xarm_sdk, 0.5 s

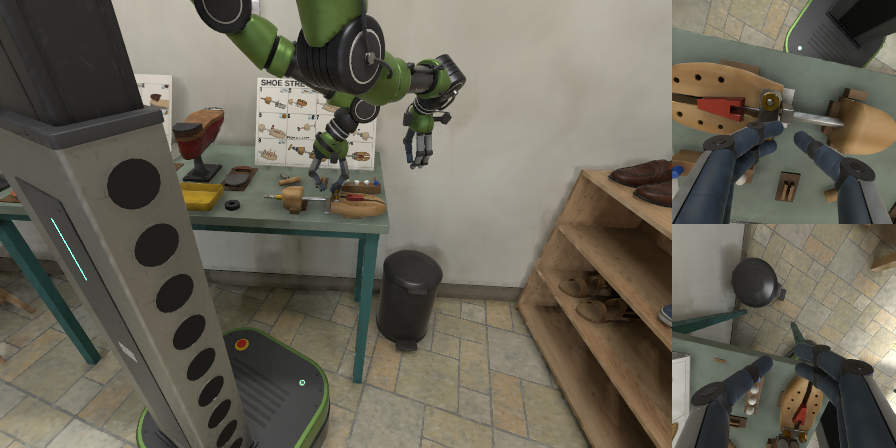R 544 -264 919, 0 -1 -100, -68 -73 1, 23, tips 0 -21 146, 12 19 146, -12 19 146. L 381 -87 859, -1 2 -100, -54 84 3, 14, tips 0 19 146, 12 -9 144, -12 -14 145. Base. Camera -292 -504 1265, 72 42 -56, 52 -86 2
right.set_servo_cartesian([544.1, -263.9, 919.4, 179.6, -0.6, -42.7])
right.set_gripper_position(153)
right.move_thumb(0.0, -20.7, 145.6)
right.move_index(11.5, 19.1, 146.2)
right.move_middle(-11.5, 19.0, 146.3)
left.set_servo_cartesian([381.4, -86.8, 859.0, 178.4, 0.1, -147.2])
left.set_gripper_position(95)
left.move_thumb(0.0, 19.3, 145.5)
left.move_index(11.5, -9.2, 143.6)
left.move_middle(-11.5, -14.5, 145.3)
base.move(0.0, 0.0, 0.0)

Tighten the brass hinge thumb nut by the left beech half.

right.set_servo_cartesian([544.7, -265.5, 918.6, 179.6, -0.4, -42.7])
right.set_gripper_position(152)
right.move_thumb(0.0, -20.4, 145.5)
right.move_index(11.5, 18.9, 146.1)
right.move_middle(-11.5, 18.9, 146.4)
left.set_servo_cartesian([389.4, -101.6, 860.6, 180.1, 0.0, -110.6])
left.set_gripper_position(390)
left.move_thumb(0.0, 18.8, 145.4)
left.move_index(11.5, -62.2, 147.8)
left.move_middle(-11.5, -48.1, 151.4)
